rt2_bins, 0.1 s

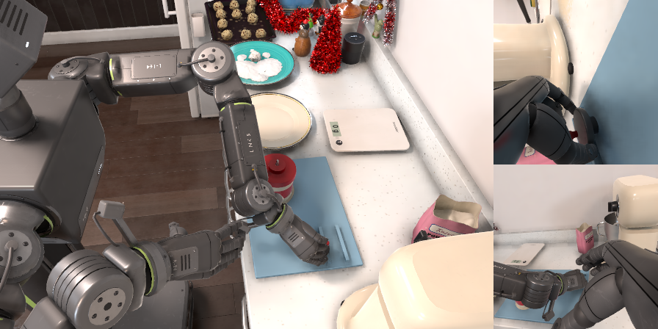R 381 -175 284, 6 76 -65, 100 -5 4, 81, tips 13 -10 103, 18 89 104, 3 90 105, -11 90 102, -24 88 86. L 601 -79 31, 64 29 -71, -41 91 0, 28, tips 13 -11 104, 12 -66 105, 6 -37 58, -8 -34 53, -17 -33 48. Base. Camera 439 -471 784, 1 64 -77, 100 -1 0

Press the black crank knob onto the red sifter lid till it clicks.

0 128 128 128 128 128 128 0 128 128 128 128 128 128 128 128 128 128 128 128 128 128 128 128 128 131 128 128 128 214 128 128 128 128 128 128 128 128 127 128 128 128 128 128 128 128 128 128
